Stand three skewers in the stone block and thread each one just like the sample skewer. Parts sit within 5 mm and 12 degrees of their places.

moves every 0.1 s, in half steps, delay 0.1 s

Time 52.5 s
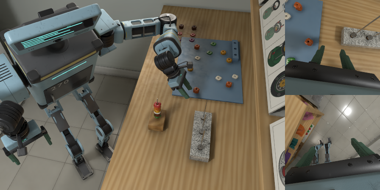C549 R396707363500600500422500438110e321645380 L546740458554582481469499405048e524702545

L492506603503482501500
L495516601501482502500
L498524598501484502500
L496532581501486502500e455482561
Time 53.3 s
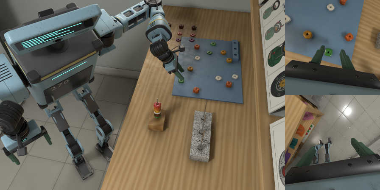C549 R396707363500600500422500438110e321645380 L544750495557582494489500401048e507693575

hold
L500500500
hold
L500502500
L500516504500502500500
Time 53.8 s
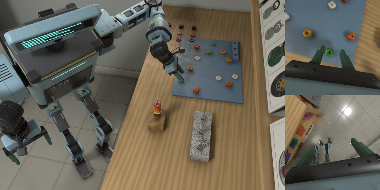C549 R396707363500600500422500438110e321645380 L544752495557582494490500400048e507693575

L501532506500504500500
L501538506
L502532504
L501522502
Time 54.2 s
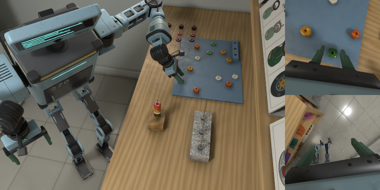C549 R396707363500600500422500438110e321645380 L545759497557582493488499401048e507693575

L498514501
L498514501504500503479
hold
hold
